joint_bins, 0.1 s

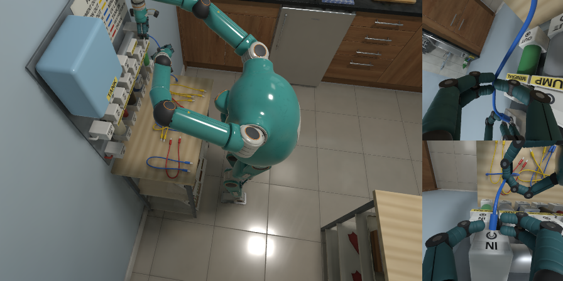R joints 121 52 -82 46 106 -112 -75, 569 -269 1224, 0 0 -100, -11 99 0, 23, tips 0 -21 130, 12 20 130, -12 19 131. L joints 121 31 -90 87 -85 19 130, 494 -245 1154, 29 -83 -48, 84 46 -28, 0, tips 0 10 131, 12 -5 131, -12 -5 132. Torso joints 475. Base. Camera 94 749 2109, 7 -48 -88, -99 -15 0

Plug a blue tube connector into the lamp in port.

127 133 129 138 128 132 135 46 128 128 128 128 128 128 128 128 128 128 128 128 128 128 128 128 0 128 128 128 128 128 128 128 128 128 128 128 128 128
